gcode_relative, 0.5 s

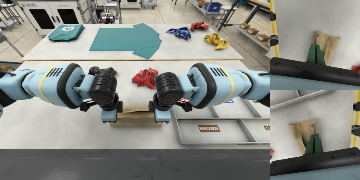R 355 -97 912, 0 0 -100, -100 1 0, 2. L 356 92 910, 0 0 -100, 100 0 0, 2. Base. Head 0 52. Camera 161 0 1360, 62 0 -79, 0 -100 0

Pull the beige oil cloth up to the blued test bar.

T1 G91 G1 X67.0 Y-3.3 Z13.5 A0.0 B0.0 C0.0 S4.9
T2 G91 G1 X68.4 Y-0.7 Z12.6 A0.0 B0.2 C0.5 S4.9
